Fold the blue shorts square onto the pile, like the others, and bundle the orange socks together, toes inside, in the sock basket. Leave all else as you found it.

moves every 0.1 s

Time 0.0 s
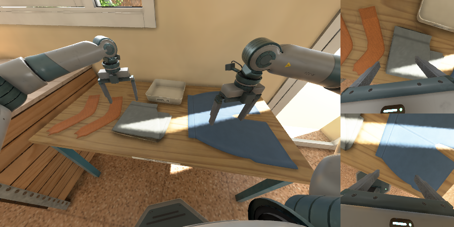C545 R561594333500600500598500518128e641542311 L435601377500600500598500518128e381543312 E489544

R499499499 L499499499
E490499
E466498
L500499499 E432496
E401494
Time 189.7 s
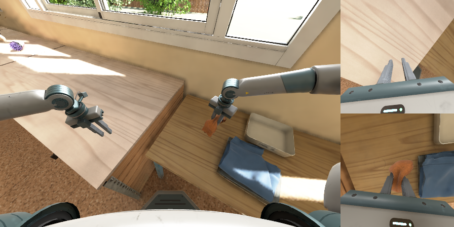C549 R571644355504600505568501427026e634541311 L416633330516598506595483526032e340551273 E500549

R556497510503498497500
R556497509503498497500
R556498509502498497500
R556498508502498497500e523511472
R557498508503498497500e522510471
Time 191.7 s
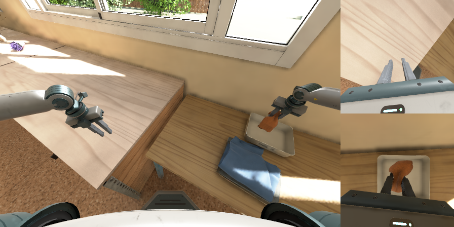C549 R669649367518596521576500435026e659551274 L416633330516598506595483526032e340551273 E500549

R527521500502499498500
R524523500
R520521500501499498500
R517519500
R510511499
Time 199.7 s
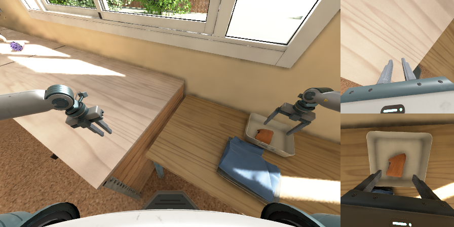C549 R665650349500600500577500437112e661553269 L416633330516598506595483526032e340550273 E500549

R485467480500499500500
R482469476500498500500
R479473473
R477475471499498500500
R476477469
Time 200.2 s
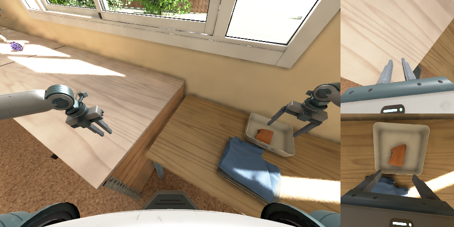C549 R657638338501600500579500439112e665552256 L416633330516598506595483526032e340550273 E500549

R474479467499498501500
R473481465500498501500
R471484463
R471487463500498500500
R471491463
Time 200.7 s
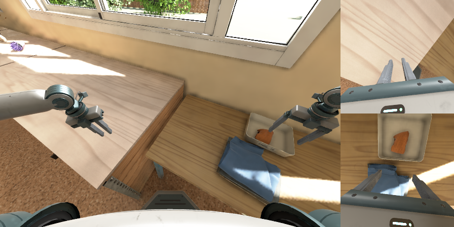C549 R644630322501600501581500441112e667554241 L416633330516598506595483526032e340550273 E500549

R474494468499499501500
R479497473499499501500
R487498483
hold
hold
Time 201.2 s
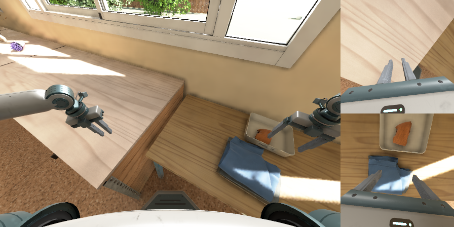C549 R638629314501600501581500442112e667556234 L416633330516598506595483526032e340550274 E500549

hold
hold
hold
hold
hold
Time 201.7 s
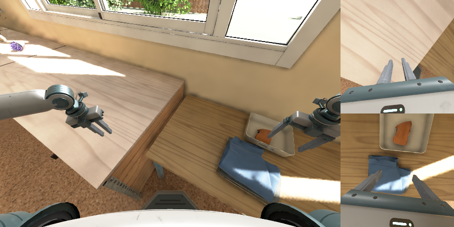C549 R638629314500600500581500442112e667556234 L416633330516598506595483526032e340550274 E500549

hold
hold
hold
hold
hold
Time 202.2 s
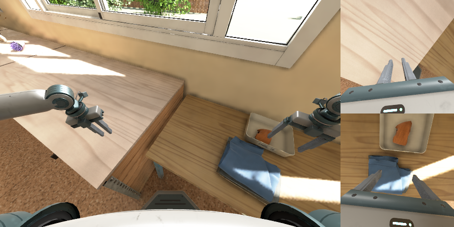C549 R638629314500600500581500442112e667556234 L416633330516598506595483526032e340550274 E500549

done
